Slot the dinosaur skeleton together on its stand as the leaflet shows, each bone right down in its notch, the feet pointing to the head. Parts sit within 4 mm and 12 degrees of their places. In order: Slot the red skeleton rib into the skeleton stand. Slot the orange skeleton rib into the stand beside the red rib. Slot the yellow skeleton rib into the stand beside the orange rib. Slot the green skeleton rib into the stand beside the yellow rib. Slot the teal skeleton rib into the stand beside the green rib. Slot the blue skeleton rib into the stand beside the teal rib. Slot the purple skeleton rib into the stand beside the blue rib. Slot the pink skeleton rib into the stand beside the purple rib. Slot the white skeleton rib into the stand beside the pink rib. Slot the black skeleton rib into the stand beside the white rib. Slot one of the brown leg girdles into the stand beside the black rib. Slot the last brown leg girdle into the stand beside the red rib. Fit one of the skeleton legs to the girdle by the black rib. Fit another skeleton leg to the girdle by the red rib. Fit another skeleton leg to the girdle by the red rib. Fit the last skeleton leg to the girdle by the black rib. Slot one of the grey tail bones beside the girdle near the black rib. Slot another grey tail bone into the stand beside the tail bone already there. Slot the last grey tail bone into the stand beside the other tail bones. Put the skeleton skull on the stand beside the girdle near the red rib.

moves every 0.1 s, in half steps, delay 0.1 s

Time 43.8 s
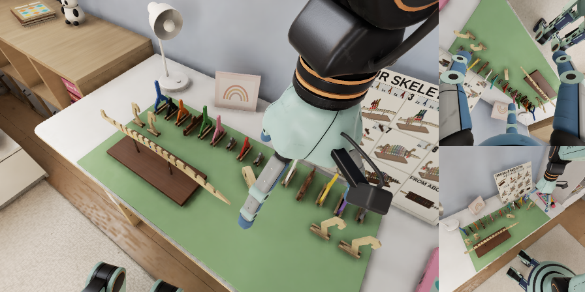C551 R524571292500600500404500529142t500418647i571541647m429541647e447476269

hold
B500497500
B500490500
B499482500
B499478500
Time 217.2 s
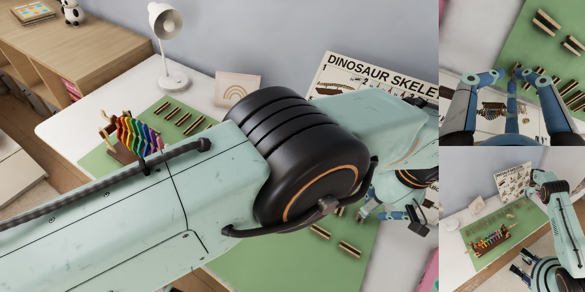C551 R592636311500600500419500558019t500477647i513507648m488507648e516545282

R437458510
R408470516
R394474518500500500500
R392476517
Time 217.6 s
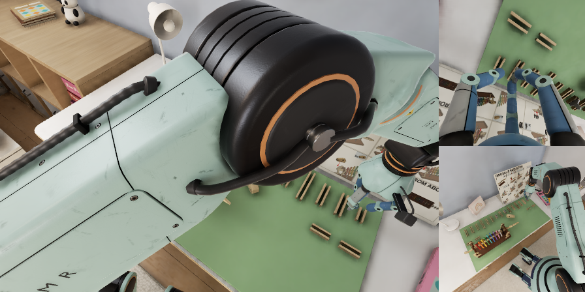C551 R579628313500600500419500558019t500477647i513507648m488507648e508526285

R396478515
R398480513
R399478512
R399478514
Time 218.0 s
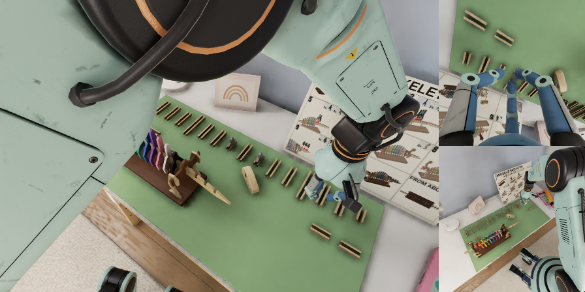C551 R556623317501600501419500558019t500477647i513507648m488507648e493508287

R400478517
R401478516
R398478516
R398478516
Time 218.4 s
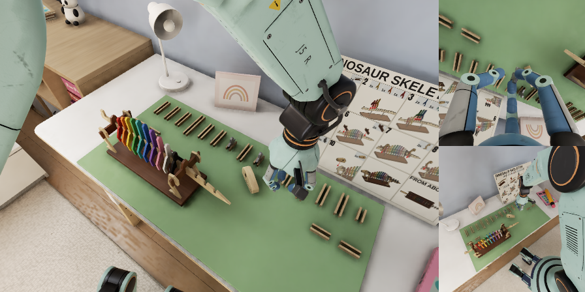C551 R534618320501600500419500558019t500477647i513507648m488507648e479496287

R399478514
R398478513
R396480515
R401484516
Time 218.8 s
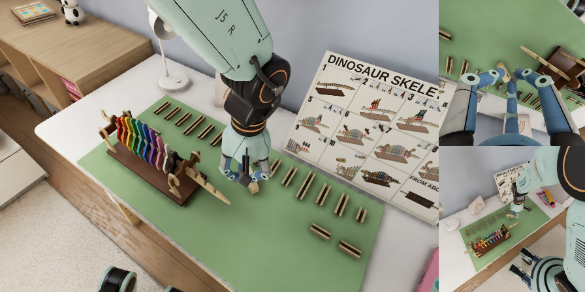C551 R511613323501600500419500558019t500477647i513507648m488507648e465487285

R412488514
R427494510
R455504506
R480510503
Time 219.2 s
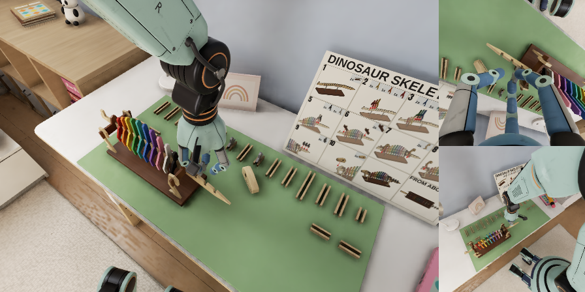C551 R492611326501600500419500558019t500477647i513507648m488507648e455482282

R496508502
hold
R500500500
hold
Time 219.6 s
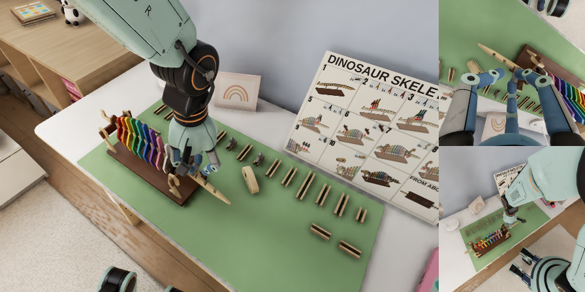C551 R489612326500600500419500558019t500477647i513507648m488507648e455482283

hold
R500502500498502496500
R499502502496504492500
R499500502496504492500
R500502500
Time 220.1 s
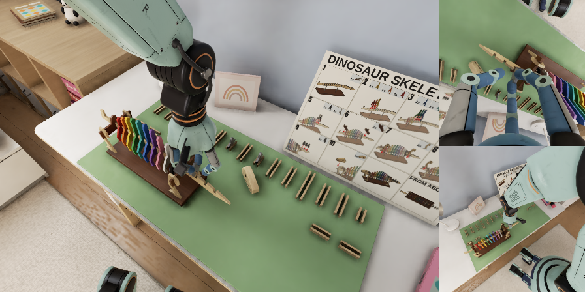C551 R489612326503600499420503560019t500477647i513507648m488507648e454482283

R500510500500502497500
R499518502
R499522502
R500522500
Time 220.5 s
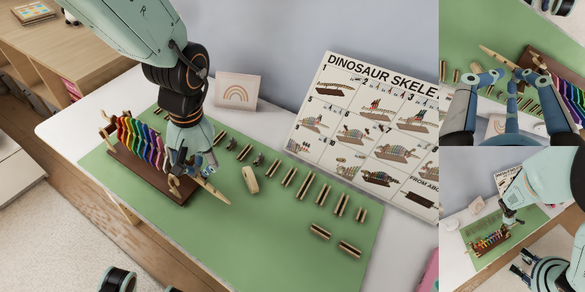C551 R489614327505600498421506561019t500477647i513507648m488507648e455483285

R500518500
R500516500
R498512499
R500506500
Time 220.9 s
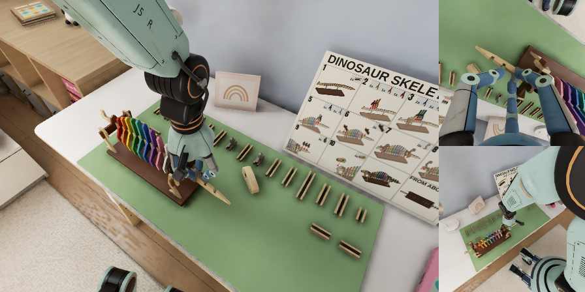C551 R489619327505600498421506561019t500477647i513507648m488507648e456485288

hold
hold
hold
Ri498500499m502500499
Ri499500500m501500500
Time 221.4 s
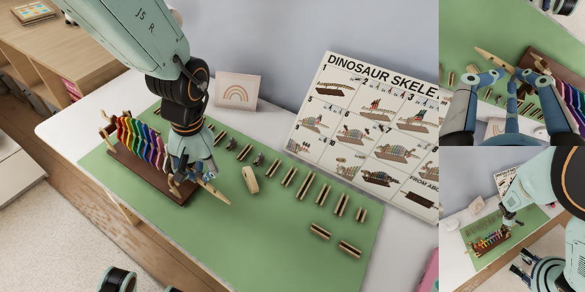C551 R489619327505600498421506561019t500477647i513507648m488507648e457485288

Rt500498500i502501500m498501500
Rt500495500i504502500m496502500
Rt500494500i511507499m489506499
Rt500498500i508506499m491505499
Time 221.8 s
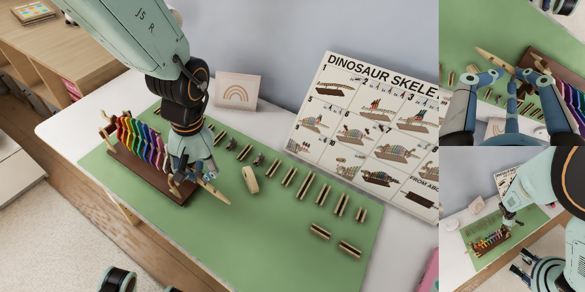C551 R489619327505600498421506561023t500475647i515508648m486508648e457485288

Rt500503500i505503499m495503499
Ri501501499
R500492500
R500476500i499500500
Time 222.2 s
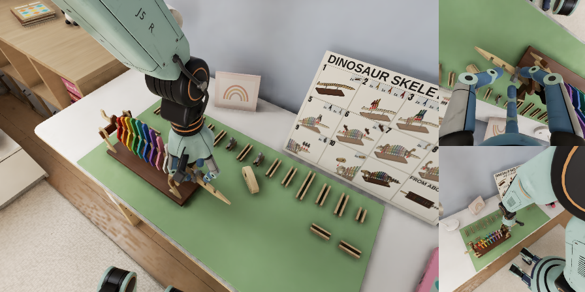C551 R489619327505600498421506561035t500474647i522513647m478513647e457485288

R506468515
R521470538500498503500
R536484562
R546502579500498503500
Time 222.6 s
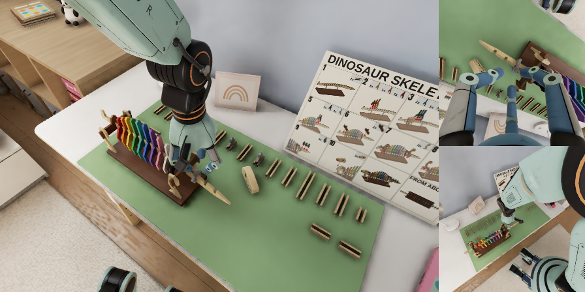C551 R491613330505600498420505560034t500475647i521513647m478513647e456484287

R546514585502498504500m501500500
R548516586
R549520584503500502500
R549530582503498502500
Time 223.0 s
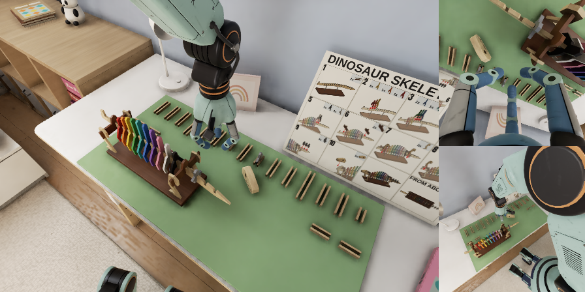C551 R501615348502600498419503559033t500475647i521513647m479513647e463494297

R543542572
R534554561502498501500
R524560545
R514560528503500500500
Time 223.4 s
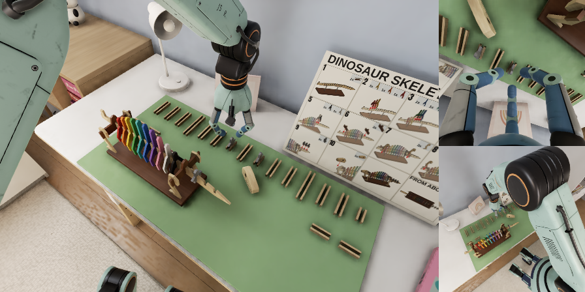C551 R510624365500600499419501558033t500475647i521513647m479513647e471509308

R506546512
R502526501
R501510498
hold
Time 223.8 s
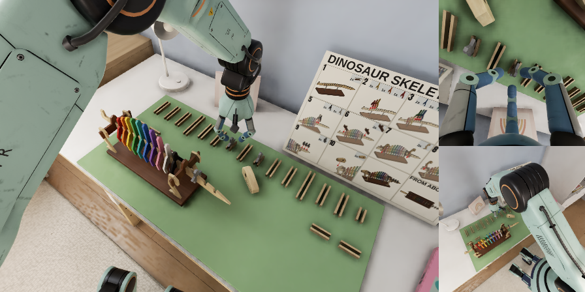C551 R512633368500600499419500558033t500475647i521513647m479513647e474517313

hold
hold
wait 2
R498512499t500503499i496498498m504497498
R498522499t500506498i492495497m508495497
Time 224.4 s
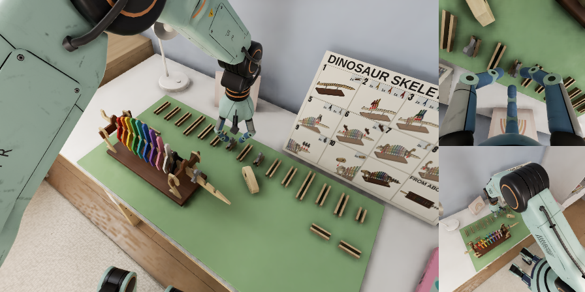C551 R512634368500600500419500558033t500475647i521513647m479513647e474517312

R500522500t500502499i498498499m502498499
R500518500t500503499i496497499m504497499
R500512500t500498502i503502502m497502502
hold
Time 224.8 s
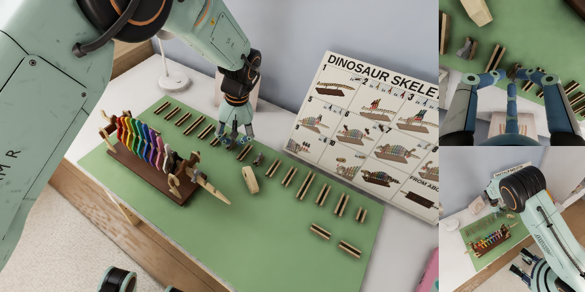C551 R512638368500600500419500558022t500479645i516509645m484509645e475519314

Rt500498501
hold
Ri498498501m502498501
hold
hold
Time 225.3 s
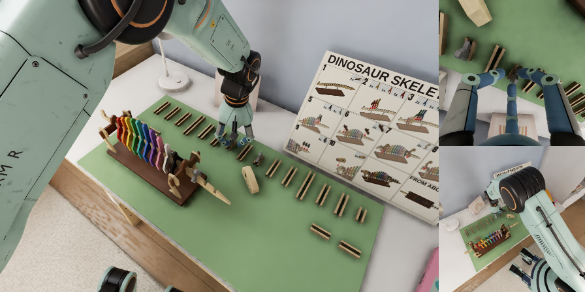C551 R512639368500600500419500558026t500478647i518510647m482510647e475520314

Ri497499500m503499500
Ri497499500m503499500
Ri497498500m504498500
Ri496498499m504498499
Ri496498499m504497499
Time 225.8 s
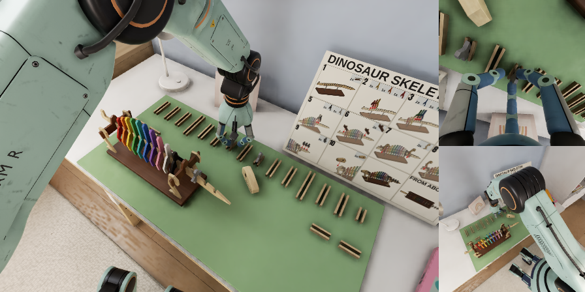C551 R512639368500600500419500558021t500478647i515508648m486508648e475520314

Ri495498499m505497498
hold
Rm505499498
hold
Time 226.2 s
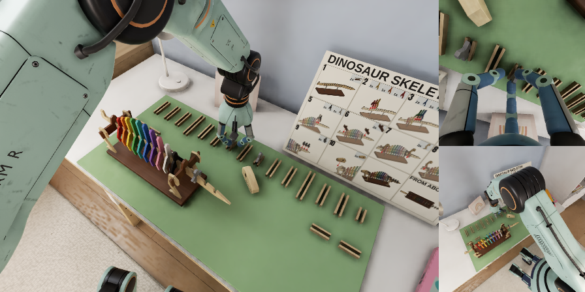C551 R512639368500600500419500558018t500478647i513507648m487506647e475520314

hold
R501488498
R500474497
R498458493
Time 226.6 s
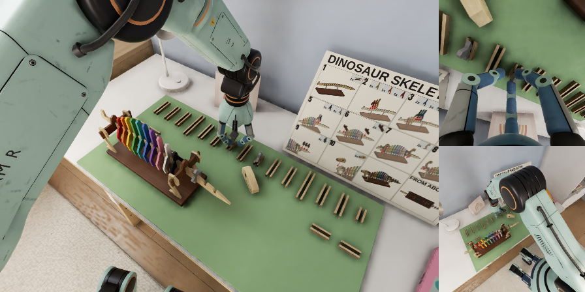C551 R512637368500600500419500558018t500478647i513507648m488506647e475519313

R492446484
R481444458
R470450430
R465456416
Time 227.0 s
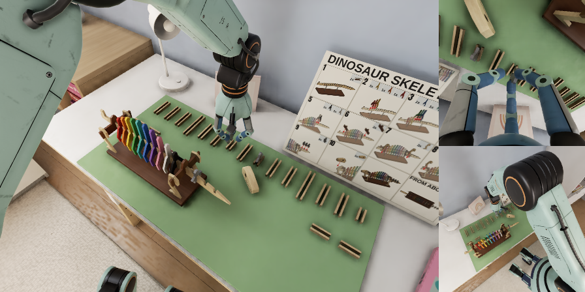C551 R509626361500600500419500558018t500478647i513507648m488506647e472509308

R465462414
R464466411
R464466411
R468466413
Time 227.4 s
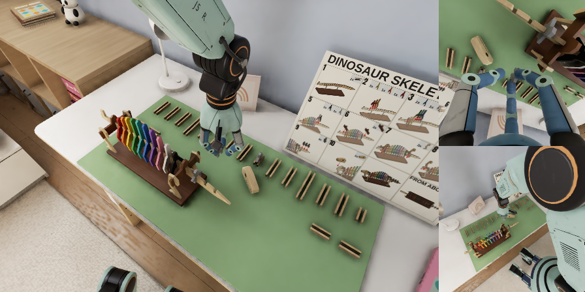C551 R503619344501600501419500558017t500478647i513507648m488506647e465494296

R468468413
R474480425
R481494446
R490504473
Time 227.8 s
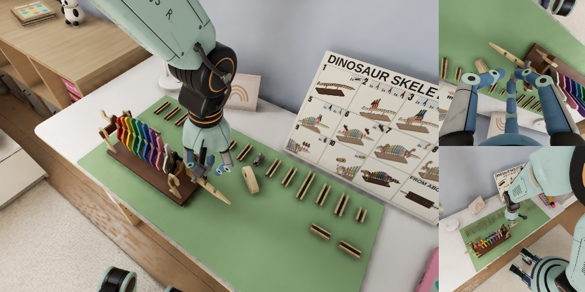C551 R495612325501600501419500558017t500478647i513507648m488506647e458483284

R497508490
R500508497
hold
hold
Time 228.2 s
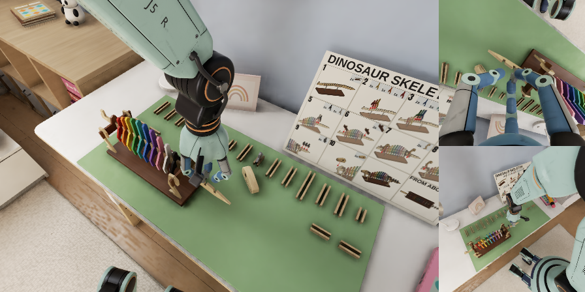C551 R494614322500600500419500558017t500478647i513507648m488506647e457483283

hold
hold
R500502503493498500500
R502506504487496500500
R502514504
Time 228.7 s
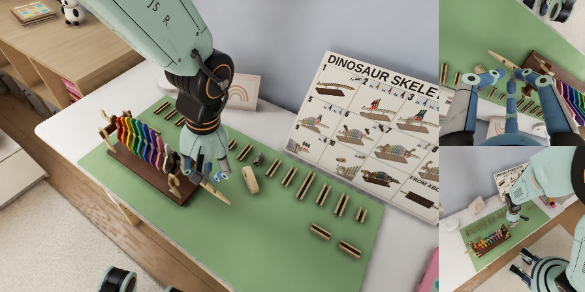C551 R494614323500600496418502557017t500478647i513507648m488506647e458483284

R502520501497498500500
R500522500
R500522500
R500522500
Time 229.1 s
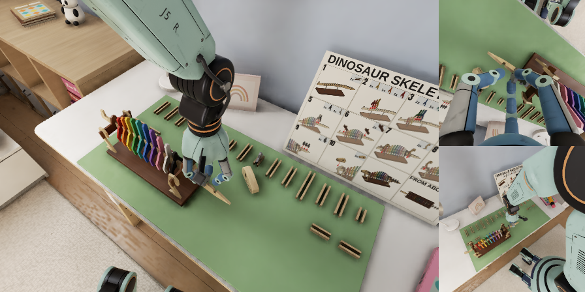C551 R495618323500600494417504556017t500478647i513507648m488506647e460486287

R500518500
R500512500
R500506500
hold
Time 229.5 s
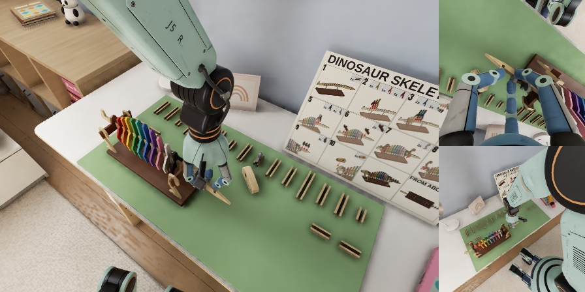C551 R495622323500600494417504556017t500478647i513507648m488506647e461488289

hold
Ri497499499m503500499
Ri499500500m501500500
Rt500499500i501501500m499501500
Rt500496500i503502500m497502500
Rt500494500i504503500m496503500
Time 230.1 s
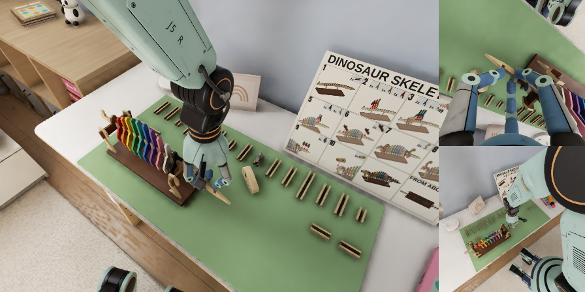C551 R495622323500600494417504556018t500478647i514507648m487506648e462488290

Rt500496500i509506499m491506499
Rt500501500i507505499m493505499
Rt500503500i504503499
R500496500
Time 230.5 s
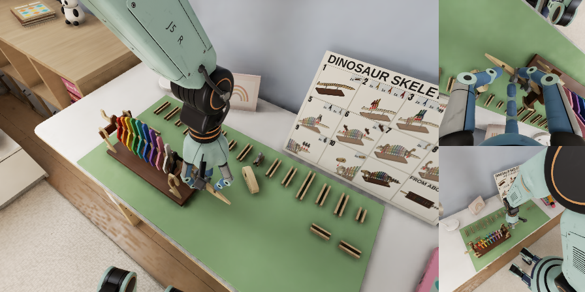C551 R495622323500600494417504556033t500473647i521512647m480511647e462488290

R500482500
R505466504
R530468523503500500500i499500500
R560480547503502500500
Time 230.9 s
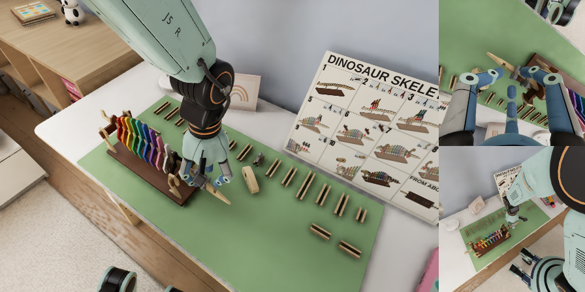C551 R495618323500600494417504556034t500475647i522512647m478512646e460486288

R578500563503502500500
R584514568504502501500
R582518567
R579520564504502498500
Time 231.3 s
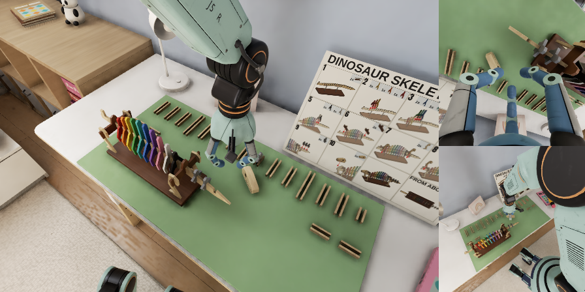C551 R510617336500600496418502557033t500475647i521512647m478512646e468493293

R576530562506502499500
R570540557m501500500
R554554545504500498500
R534562531504500498500
